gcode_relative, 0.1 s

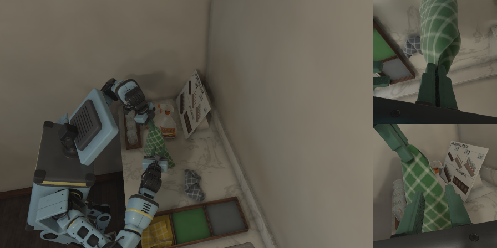R 499 -65 352, 30 95 -11, 95 -30 0, 30. L 489 45 394, 31 -8 -95, 54 84 10, 2. Base. Camera 432 -929 1396, 16 68 -71, 98 -22 1

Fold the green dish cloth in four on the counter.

T1 G91 G1 X-0.4 Y0.7 Z-0.5 A0.0 B0.0 C-0.5 S29.7
T2 G91 G1 X1.2 Y0.5 Z-0.1 A-0.3 B0.2 C1.8 S0.0
